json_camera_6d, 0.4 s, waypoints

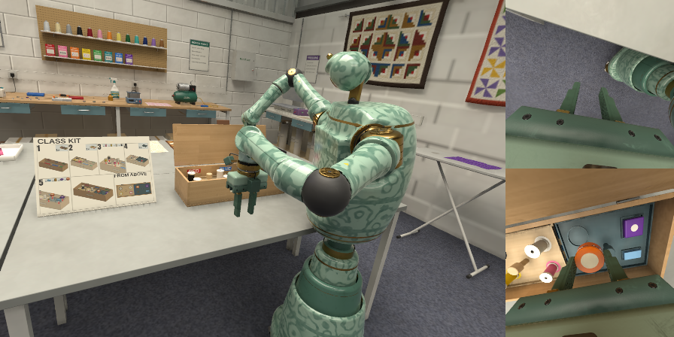R -31 -56 1444, -10 95 31, 84 -9 53, 49. L -26 126 824, -11 94 31, 84 -8 54, 36. Base. Camera 1368, 10 -95 -31
{"right": {"position": [-0.031, -0.056, 1.444], "rotation": [-0.528, -0.314, 0.789, 0.844, -0.089, 0.529], "gripper": 0.049}, "left": {"position": [-0.026, 0.126, 0.824], "rotation": [-0.537, -0.319, 0.781, 0.837, -0.081, 0.541], "gripper": 0.036}, "base": [0.000, 0.000, 0.000]}

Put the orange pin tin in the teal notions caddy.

{"right": {"position": [-0.067, -0.015, 1.456], "rotation": [-0.498, -0.322, 0.806, 0.861, -0.068, 0.505], "gripper": 0.042}, "left": {"position": [-0.026, 0.125, 0.824], "rotation": [-0.537, -0.319, 0.781, 0.837, -0.082, 0.541], "gripper": 0.036}, "base": [0.000, 0.000, 0.001]}
